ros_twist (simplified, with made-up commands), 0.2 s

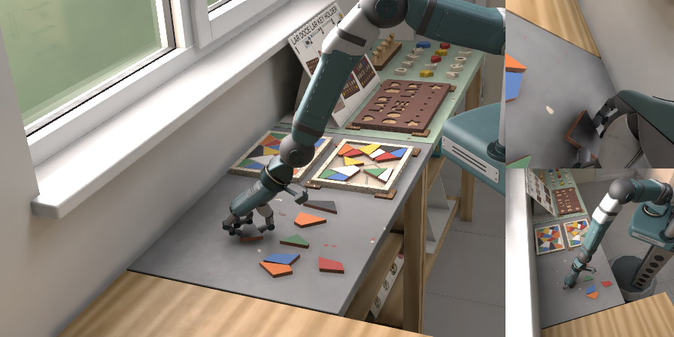R 331 555 3, 19 -4 -98, 21 98 0, 21, tips 16 22 106, 17 72 107, 6 44 67. Base. Camera -1030 974 866, 85 -28 -44, -34 -94 -8

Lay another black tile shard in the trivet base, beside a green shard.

twist: {linear: {x: 0.004, y: -0.014, z: 0.041}, angular: {x: 0.00, y: 0.00, z: 0.00}}
gripper: {position: 0.017}
thumb: {thumb_x: 0.000, thumb_y: 0.000, thumb_z: 0.000}
index: {index_x: 0.000, index_y: 0.000, index_z: 0.000}
middle: {middle_x: 0.000, middle_y: 0.000, middle_z: 0.000}
cmd_vel: {linear: {x: 0.000, y: 0.000}, angular: {z: 0.00}}
